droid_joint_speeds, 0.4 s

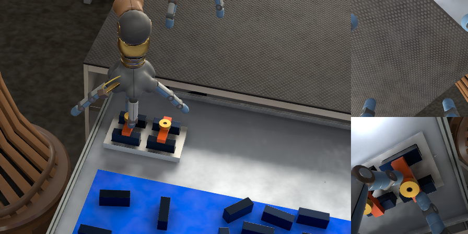R joints -54 88 107 108 97 75 9, 641 -199 80, 0 0 -100, -44 90 0, 37, tips 0 -28 179, 146 0 157, 0 28 179, -146 0 157. L joints 33 113 -104 102 -70 73 -26, 671 94 276, 0 0 -100, 0 -100 0, 195, tips 0 110 179, 110 0 179, 0 -110 179, -110 0 179. Torso joints 427. Camera 1051 -1281 1147, -19 71 -68, 94 33 8

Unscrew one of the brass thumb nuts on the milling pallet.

[0.02, 0.08, 0.07, 0.00, -0.05, -0.10, 1.77, 0.81, 0.000, 0.000, 0.000, 0.000, 0.000, 0.000, 0.000, 0.000, 0.000, 0.000, 0.000, 0.000, 0.00, 0.00, 0.00, 0.00, 0.00, 0.00, 0.00, 0.00, 0.000, 0.000, 0.000, 0.000, 0.000, 0.000, 0.000, 0.000, 0.000, 0.000, 0.000, 0.000, 0.000]
